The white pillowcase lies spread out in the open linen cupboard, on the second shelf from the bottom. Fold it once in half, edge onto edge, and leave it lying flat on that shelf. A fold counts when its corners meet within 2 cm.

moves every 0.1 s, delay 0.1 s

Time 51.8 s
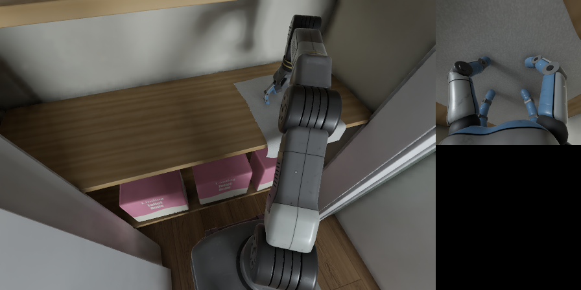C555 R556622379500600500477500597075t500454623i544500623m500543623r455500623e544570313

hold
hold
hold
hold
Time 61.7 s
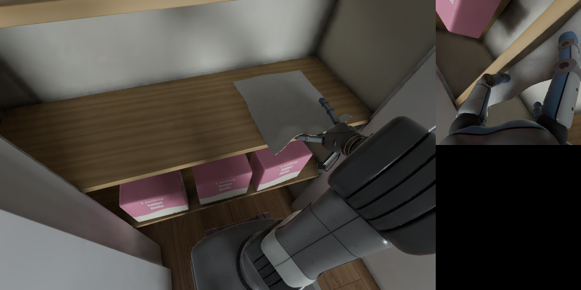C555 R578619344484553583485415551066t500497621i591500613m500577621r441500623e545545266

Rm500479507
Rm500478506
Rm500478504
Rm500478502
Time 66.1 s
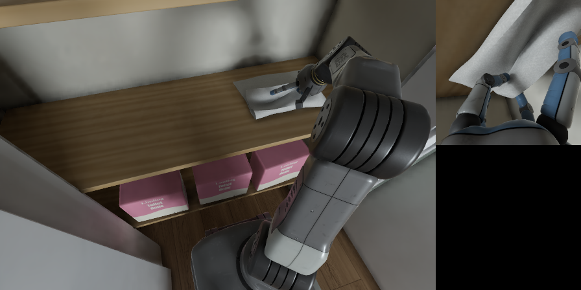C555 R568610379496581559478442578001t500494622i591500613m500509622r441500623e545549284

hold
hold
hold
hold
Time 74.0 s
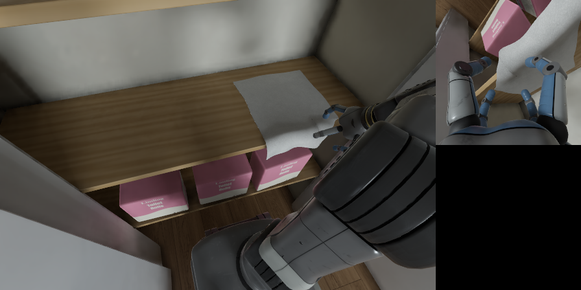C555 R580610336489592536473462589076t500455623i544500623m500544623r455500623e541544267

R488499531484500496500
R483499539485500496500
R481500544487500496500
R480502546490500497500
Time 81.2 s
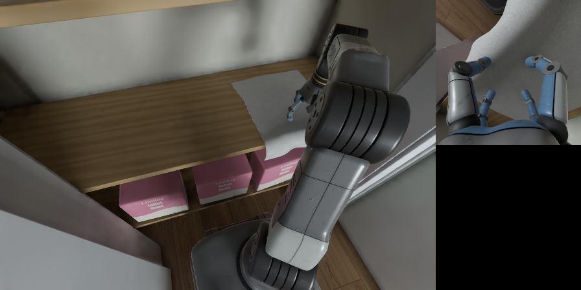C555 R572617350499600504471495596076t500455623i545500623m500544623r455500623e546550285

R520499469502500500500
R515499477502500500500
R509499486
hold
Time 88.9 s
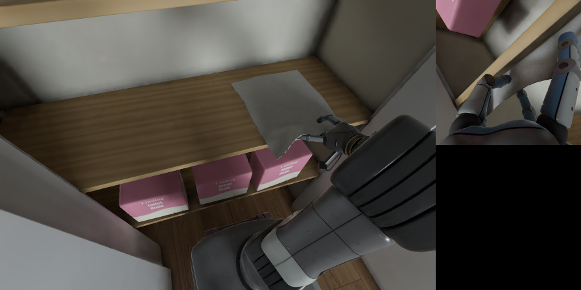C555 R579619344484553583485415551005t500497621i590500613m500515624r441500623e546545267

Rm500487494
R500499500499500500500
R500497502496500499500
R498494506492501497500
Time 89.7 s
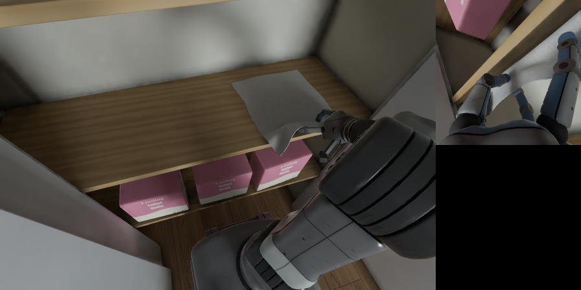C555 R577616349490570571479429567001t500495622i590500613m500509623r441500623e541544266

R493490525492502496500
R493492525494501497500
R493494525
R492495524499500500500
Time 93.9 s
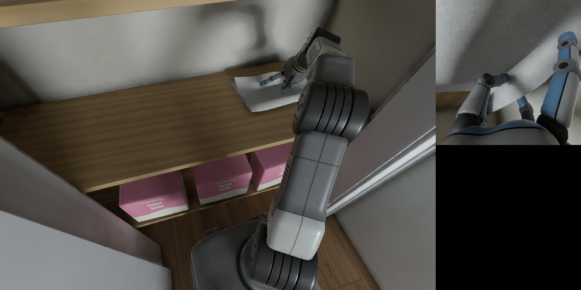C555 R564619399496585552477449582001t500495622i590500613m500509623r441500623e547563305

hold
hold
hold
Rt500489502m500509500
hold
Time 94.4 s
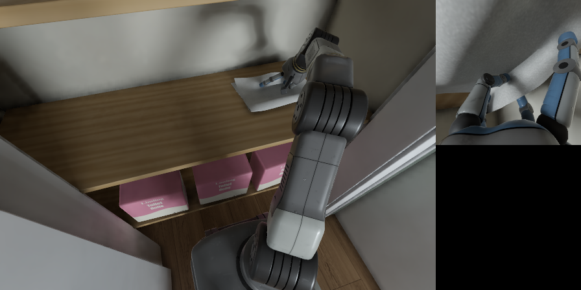C555 R564619400496585552477448582002t500493622i590500613m500508622r441500623e547563305

Rt500490501m500519506
Rm500521506
Rm500521505
Rm500522502
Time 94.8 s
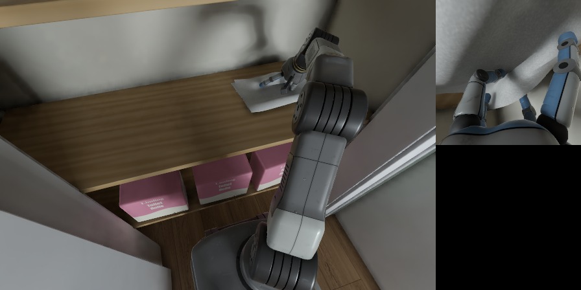C555 R564619400496585552477448582033t500484623i590500613m500530628r441500623e547563305

Rm500522501
Rm500522499
Rm500522497
Rm500522495
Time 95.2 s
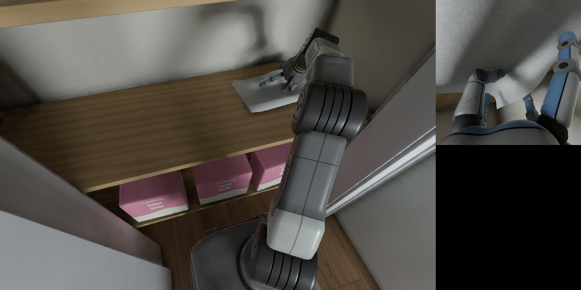C555 R564619400496585552477448582058t500483623i590500613m500555628r441500623e547563305

Rm500518495
hold
Rm500505498
hold
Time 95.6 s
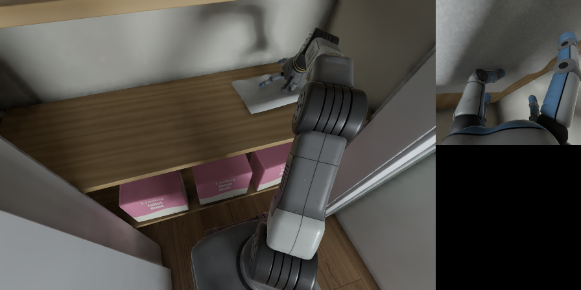C555 R564619400496585552477448582075t500483623i590500613m500572624r441500623e547563305

hold
hold
R500493499503499501500
R501485498507499502500
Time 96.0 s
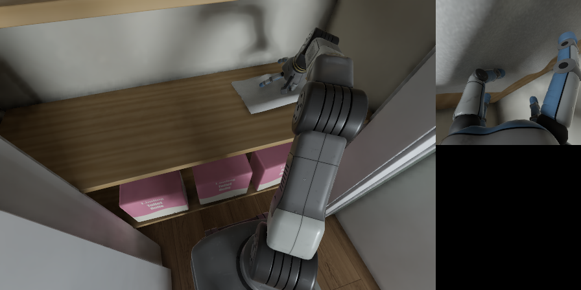C555 R563618400496585553476448582076t500484623i590500613m500572623r441500623e547562304

R503475493507498504500
R505469486505496506500
R509470473501496506500
R514476459497496505500
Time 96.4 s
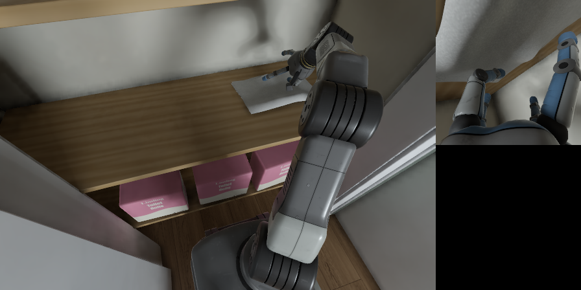C555 R565606393486580559477440576076t500484623i590500613m500572623r441500623e549557296

R517482452496498502500
R518488451495499500500
R519490450494500499500
R520491450493500498500
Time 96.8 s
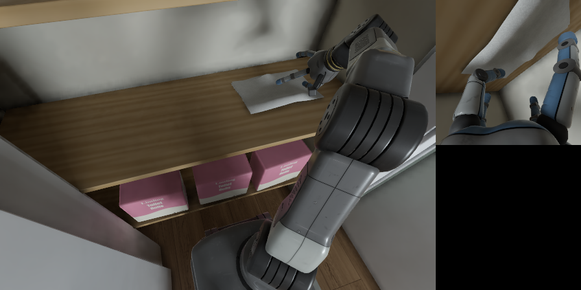C555 R572601375484582554476443579076t500484623i590500613m500573623r441500623e548550283

R519490450493500498500
R519490452493500498500
R517490456493500498500
R514492463493500498500
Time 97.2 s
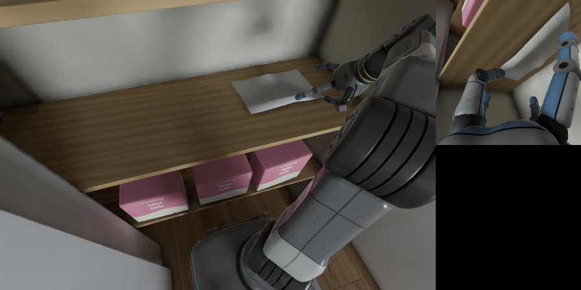C555 R581596352487588546475452584076t500484623i590500613m500573623r441500623e546546273

R511494471494500499500
R508495480496500499500
R504497490498500499500
hold
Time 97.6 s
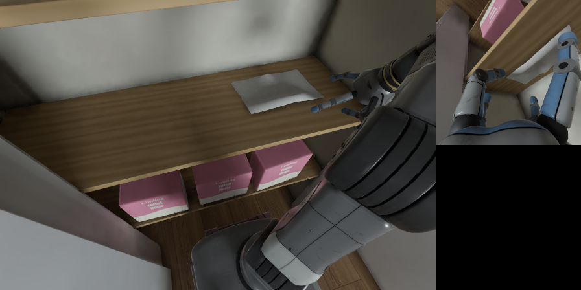C555 R584594343488590541474457587076t500484623i590500613m500573623r441500623e545545270

R501500499
hold
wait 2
Rt500480500i489500507r497500501
Rt500474503i483500510
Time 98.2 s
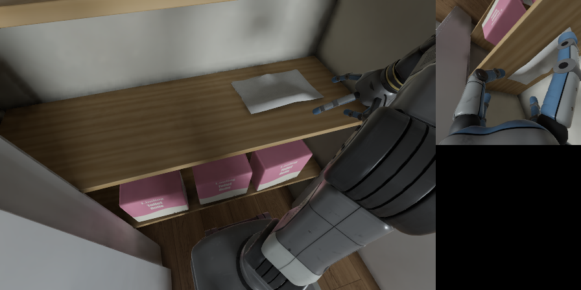C555 R584594342488591541474458587079t500480623i589500614m500573623r440500624e545545270

Rt500463503i484500509r497500501
Rt500472501r495500500
Rt500478499r495500500
Rt500483498i498500501r494500500
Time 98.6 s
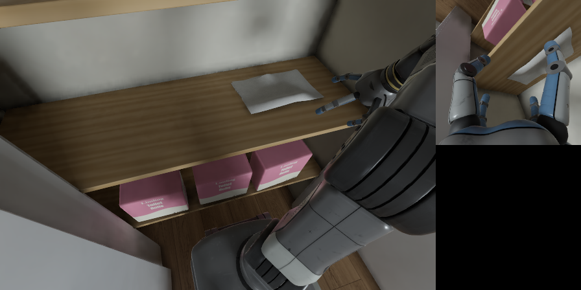C555 R584594342488591541474458587117t500442626i574500622m500573623r434500624e545545270

Rt500487498r494500499
Rt500490498r495500499
hold
hold
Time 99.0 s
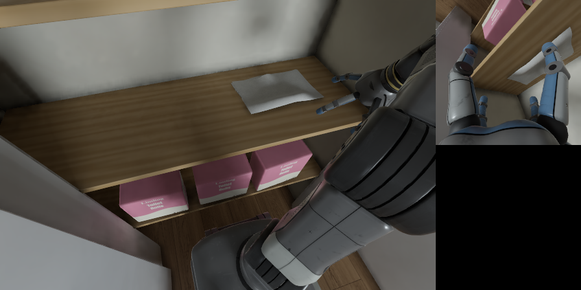C555 R584594342488591541474458587126t500429624i573500623m500573623r428500623e545545270

hold
hold
hold
hold
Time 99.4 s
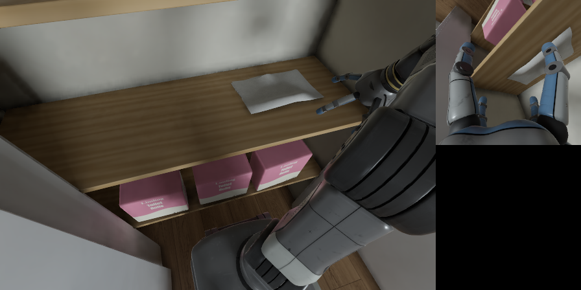C555 R584594342488591541474458587126t500427623i573500623m500573623r427500623e545545270

hold
hold
hold
hold
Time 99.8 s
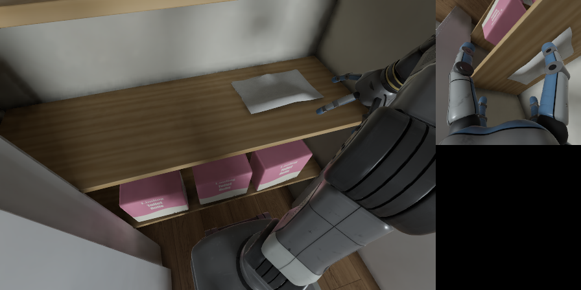C555 R584594342488591541474458587126t500427623i573500623m500573623r427500623e545545270

done
